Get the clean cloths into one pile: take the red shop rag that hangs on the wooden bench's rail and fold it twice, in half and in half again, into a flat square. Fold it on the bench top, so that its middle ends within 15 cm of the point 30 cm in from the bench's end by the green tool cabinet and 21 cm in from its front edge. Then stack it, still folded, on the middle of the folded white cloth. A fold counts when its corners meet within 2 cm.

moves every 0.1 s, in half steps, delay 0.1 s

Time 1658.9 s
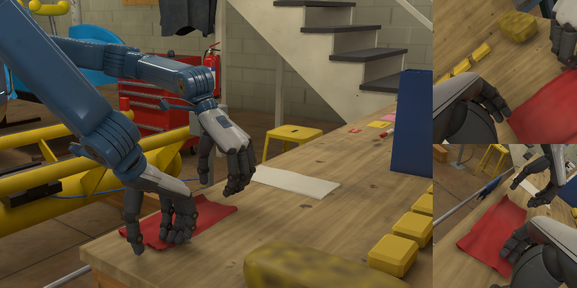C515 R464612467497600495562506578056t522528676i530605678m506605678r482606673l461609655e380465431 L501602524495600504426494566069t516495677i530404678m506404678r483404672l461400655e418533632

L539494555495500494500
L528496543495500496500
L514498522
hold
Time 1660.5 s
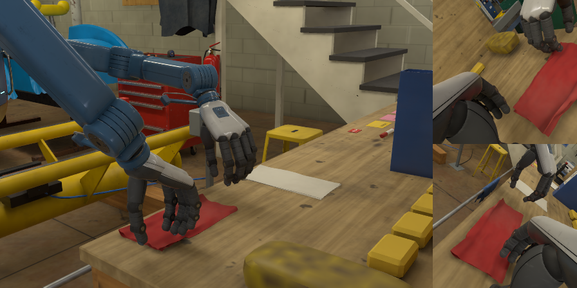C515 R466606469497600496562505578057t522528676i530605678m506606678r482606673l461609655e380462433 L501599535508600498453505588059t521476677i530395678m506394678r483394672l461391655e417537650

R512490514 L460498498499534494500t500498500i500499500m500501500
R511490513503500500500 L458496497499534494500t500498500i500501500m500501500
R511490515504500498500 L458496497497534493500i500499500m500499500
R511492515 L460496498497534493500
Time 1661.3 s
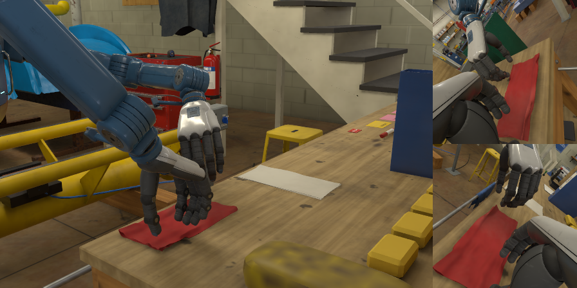C515 R473604475499600499562501578056t522528676i530605678m506606678r482606673l461609655e382463434 L485599532518598490504510599056t522472676i530395678m506395678r483394672l461391655e415545657

R514492515 L459496495499536494500e497514483
R516492522501500498500 L459500485499536494500e498514472
R519494528 L461504472499534494500e500510458
R524498535501500498500 L461510455499534494500
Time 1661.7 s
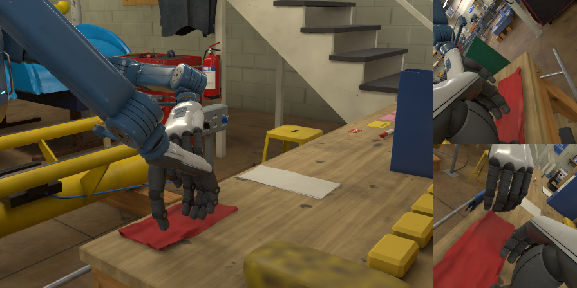C515 R477603479500600501562499578056t522528676i530605678m506606678r482606673l461609655e384464435 L476598529520597484531509594056t522472676i530395678m506395678r483394672l461391655e414547656

R530500541 L462512443500534493500
R530502544 L463514439499534492500e501504424
R528500543 L465512443499532492500e505480432
R521498535 L473508459499524494500e507468446
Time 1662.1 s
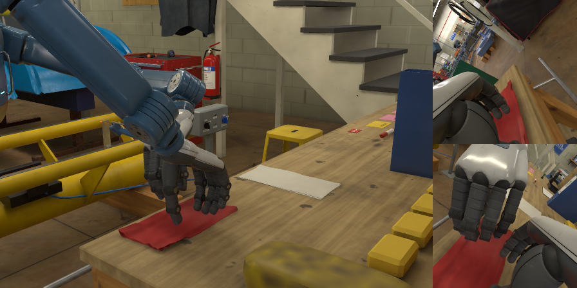C515 R483604487500600501562499578056t522528676i530605678m506606678r482606673l461609655e391465440 L469602516521595477555508583056t522472676i530395678m506395678r483394672l461391655e415549644

R514498522 L481502474500516497500e505474459
R506498512 L490500490e503486475
hold
L499496502
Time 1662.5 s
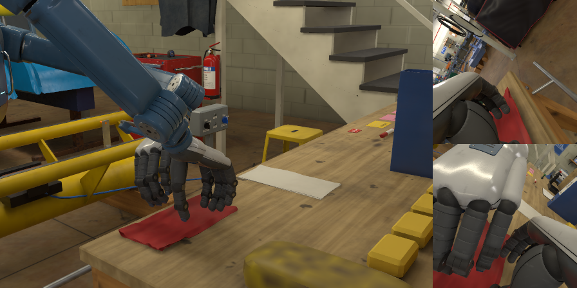C515 R487604492501600501562499578056t522528676i530605678m506606678r482606673l461609655e395465444 L466603510521595475564506577056t522472676i530395678m506395678r483394672l461391655e416543637

R496496502
hold
hold
hold
L499498502
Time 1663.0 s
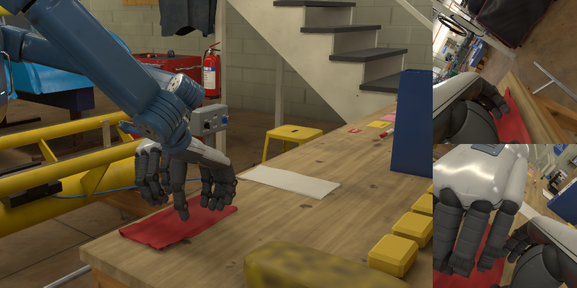C515 R486604492501600501562498578056t522528676i530605678m506606678r482606673l461609655e394466444 L466603510520595475564506577056t522472676i530395678m506395678r483394672l461391655e416543637

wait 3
R496502502 L500502500
R495510504 L502510497501500498500
R495518504 L505518494
R493522503 L507522490501500498500
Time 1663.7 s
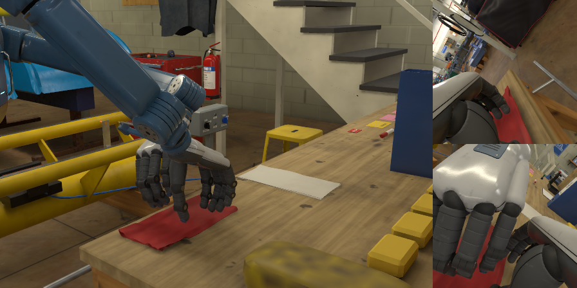C515 R486605492501600501562498578056t522528676i530605678m506606678r482606673l461609655e395467443 L467604510521595476564506577056t522472676i530395678m506395678r483394672l461391655e416543636

R493522503 L505522494
R495518504 L500518497
R498514503 L498516503
R498512503 L496514502
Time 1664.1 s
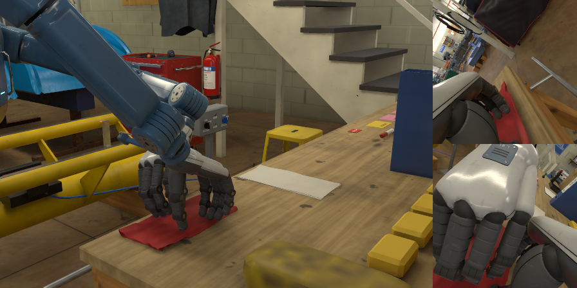C515 R485611492501600501562499578056t522528676i530605678m506606678r482606673l461609655e396470442 L469610508521595476564505577056t522472676i530395678m506395678r483394672l461391655e415545632

R496512502 L498510503
R497508500 L499506502
R497508500r500499500l500499500 L499506502
Rt500504500i500499500m500499500r500495500l500496500 Lt501500501
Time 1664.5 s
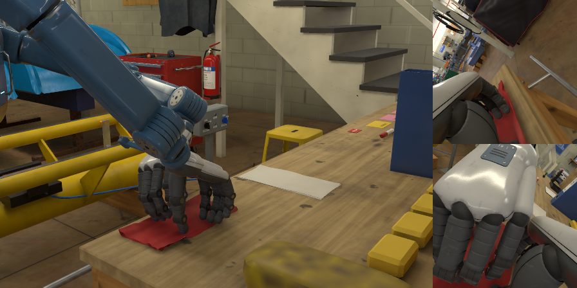C515 R486612492501600501562499578057t521528676i530605678m506605678r482606673l461609655e397472443 L468612508521595476564505577056t521472676i530395678m506395678r483394672l461391655e415547632

Rt501508500i500497500m500498500l500495500 L500506500500500500500
Rt501509499
Ri500497500m500497500r500498500l500497500
Rt500504500i500498500r500497500l500497500
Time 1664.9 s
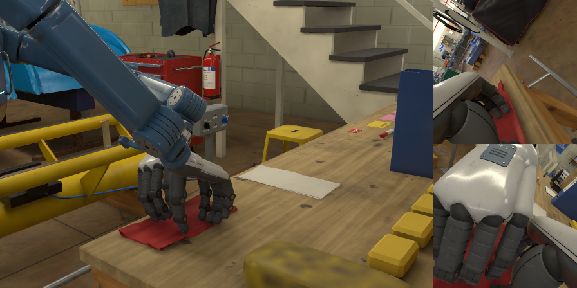C515 R485612492501600500562499578051t521531676i530603678m506604678r482601673l461604655e397472443 L468612508522595477563504577056t521472677i530395678m506395678r483394672l461391655e415546631

Rt500500501m500498500 L499506502
Rr500498500l500498500
Rm500499500r500498500l500498500
Rt500498500m500499500r500498500
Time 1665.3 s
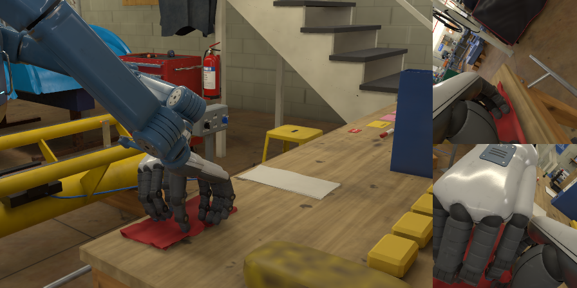C515 R486612492501600501562499578046t522534676i530601678m506602678r482598673l461601655e397472443 L468612508522595477563504577055t521472677i530395678m506395678r483394672l461391655e415546631

L499502502t502501500
Rl500499500 L499496502
L499490502
L497486500
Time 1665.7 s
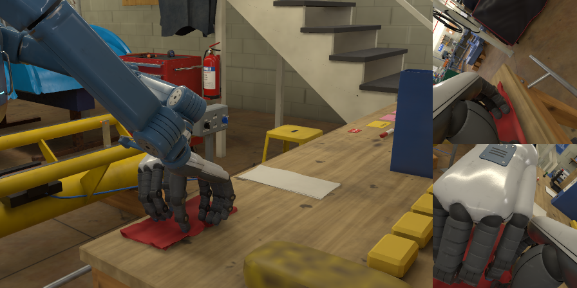C515 R486612492501600501562499578046t522534676i530601678m506601677r483596673l461600655e397472443 L468612508522595477564504577056t521472677i530395678m506395678r483394672l461391655e415546631

L497486498t499500500
L495494494
L494502495
L496508499
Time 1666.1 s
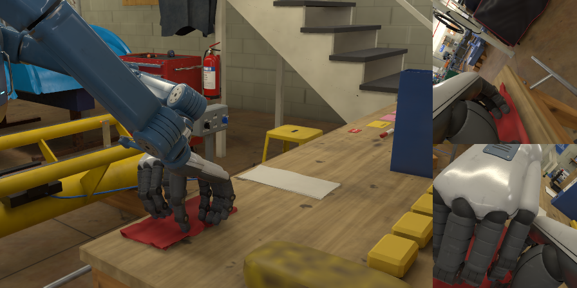C515 R486612492501600501562499578046t522534676i530601678m506601677r483596673l461599655e397472443 L468610507521595476564505577056t522472677i530395678m506395678r483394672l461391655e415546631

L499510502e496500492
L499510502
Rt500498501 L499506502
hold
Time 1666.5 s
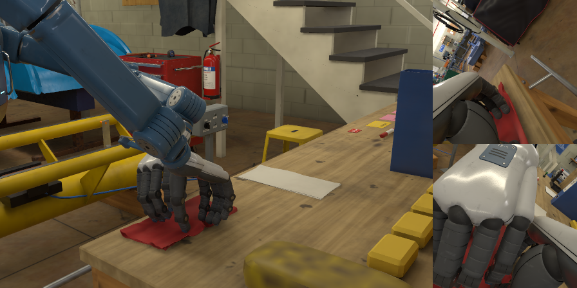C515 R486612492501600501562499578046t522534676i530601678m506601677r483596673l461599655e397472443 L468612507522595477564504577056t521472676i530395678m506395678r483394672l461391655e415546631

Rt500498501
hold
Ll500501500
R497508500t500507499i500496500m500497500 L500506503t501496500i500503500m500504500r500504500l500505500
R499510504t501518496i500490498m500494499 L501506506i500504500m500505500l500506500
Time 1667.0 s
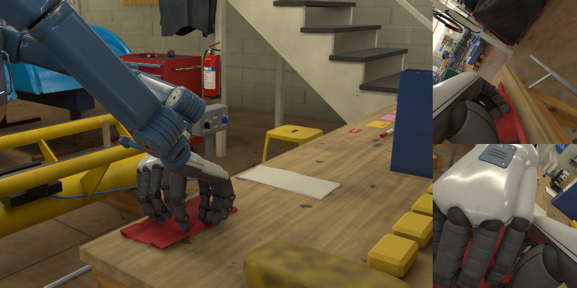C515 R486612492501600500562499578046t522534676i530601678m506601677r483596673l461599655e397472443 L468612507522595477563504577055t521472676i530395678m506395678r483394672l460392655e415546631

R501510506t502529492i499485497m500491498r500499500 L503506507t500496500i500504500r500504500l500506500
R501508506t503527492i499485496m500492498r500497500l500498500 L503506507t501496500i500504500m500505500r500504500l501506500
R500506503i500489498m500493499r500496500l500496500 L501506506i500504500m500505500r500504500l501505500
R499504504t501508499i500493499m500495500r500495500l500495500 L501506506t500498500i500504500r500504500l500505500
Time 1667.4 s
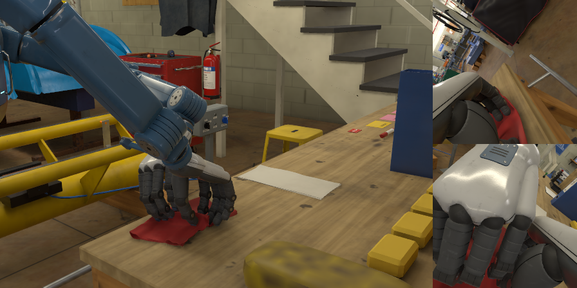C515 R486613494501600501562498578004t524562668i529585674m506591675r483595673l461598655e398473443 L469612508522595477563504577044t521466676i529401678m506401678r483400672l461400655e415546631

R499502504500502500500t500505499i500494499m500495500r500495500l500494500 L501506506t500498500i500504500m500505500r500504500l500505500
R501502506t500507498i500493499m500496500r500495500l500495500 L503506507t500497500i500504500m500505500r500504500l500505500
R501504506t500509497i500492498m500496500r500495500l501495500 L504506508i500505500r500504500l500505500
R503504507i500491498m500496500 L503506510t501497501i500505500m500505500r500504500l500505500
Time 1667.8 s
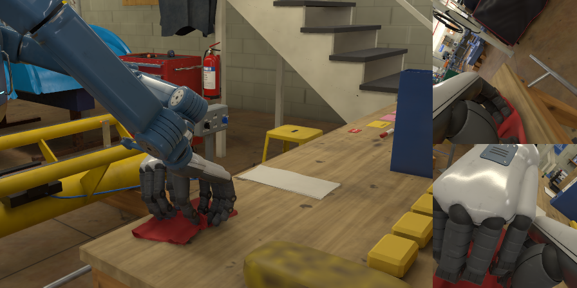C515 R487613494502600501563498578000t524563670i530583675m506585675r483588673l460591655e398473443 L469612509522595477564504577037t521464676i529404678m506408678r483405672l461406655e415546631

R503504507t500511497i499491498r500497500l500497500 L503506510t501497501i501505500m500505500r500504500l500505500
R503504507i499490498m500497500r500497500l500497500 L504506508t501497500i501506499m500505500r500504500l500505500
R501504506t501513495i499489497m500497499r500497500l500497500 L504506508t501496500i500506500m500505500r500504500l500505500
R501506506t501514495i500488497m500496500r500497500l500497500 L503508510t500496500m500505500r500504500l500505500
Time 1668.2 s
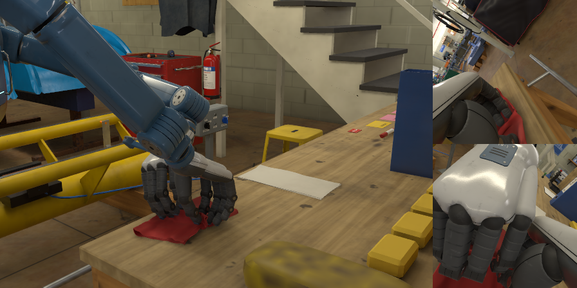C515 R488613495501600502563498578000t523563671i529583676m506582675r483584673l461587655e399473444 L470612509521595476564505577028t521459676i530407678m506413678r483410672l461413655e415546632

R501506506i500488496m500496499l500497500 L505508511i500506500m500505500r500504500l500505500
R503506507t501515494i500488496r500498500 L507508510t500496500i500508499m500505500r500504500l500505500
R503506507t501516494i499487496m501496499r500498500l500498500 L507508510t500496500i501509499m500505500r500504500l500505500
R501506506 L505508511t500496500i500509499m500505500r500504500l500505500
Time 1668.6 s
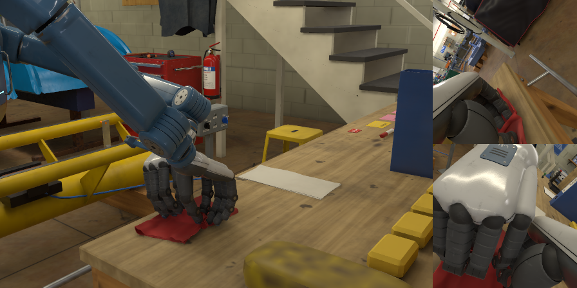C515 R489613496502600502563498578000t523562672i530582676m505579675r483581673l461584655e400473445 L471612510521595476564506577018t521455676i529411679m506420678r483415672l461419655e415547632

Rr500498500l500499500 L505508511t500496500i500508499m500505500r500504500l500505500
Rt501518493i499485495m500496499r500498500l500498500 L505508511t500496500i500509499m500505500r500504500l500505500
L505508511t500496500i500508499m500505500r500504500l501504500
Lt500496500i500508499m500505500r500504500
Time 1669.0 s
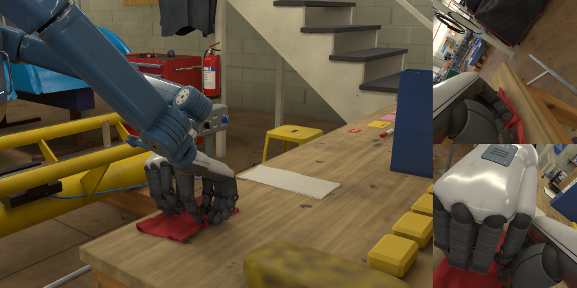C515 R489613497502600502563498578000t523562672i529582677m506578676r483579673l461582655e400473445 L472612511521595475564506577007t521450676i529417679m506426678r483420672l460425655e415547632

Rm500495498r500499500l500499500 Lt500496500i500509499m500504500r500504500
R499508502t502519492i500484494l500499500 Lt500495500i500508499r500504500
Rr500499500 Lt500495500i500509499r500504500
Lt500495500i500509498r500504500
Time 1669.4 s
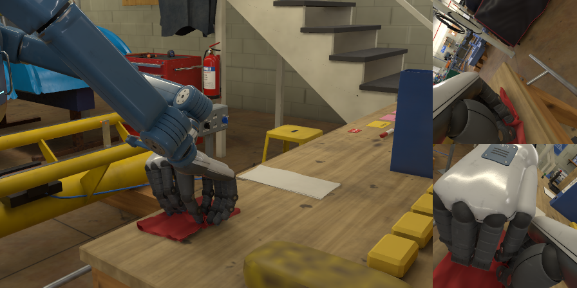C515 R489612497502600502563498578000t523563672i530582677m506577676r483578673l461580655e400473445 L472611511521595476564506577000t521446677i529422680m506429679r483425672l461427655e415547633

Lt500494500r500504500
Lt500493499r500503500
Rr500499500l500499500 Lt501489496i500510497m500504498
Lt502477491i499517494m501507496
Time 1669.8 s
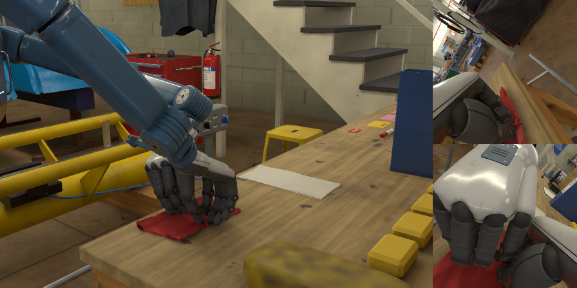C515 R489612497502600502563498578000t524563672i530582677m506577676r483577673l461580655e400473445 L472611511521595476564506577000t521445678i530424680m506429679r483429673l461427655e415547633

Lt503466486i498524491m501510495
Lt504465485
Lm501510495
hold
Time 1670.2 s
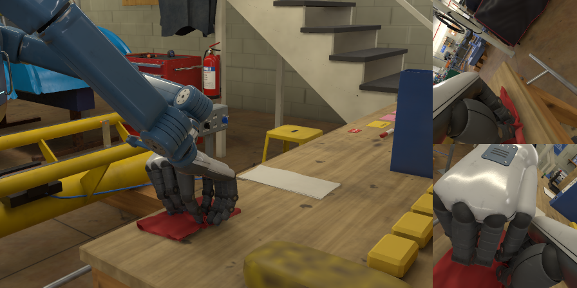C515 R489612497502600502563498578000t524563672i530582677m506577676r483577673l461579655e400473445 L472612511521595476564506577000t522444677i531426679m506430678r483430673l461427655e415547633

hold
Lm500509495
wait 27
L498502506
L495496506
L495492504
L494488501t503468487i496521492m501508496
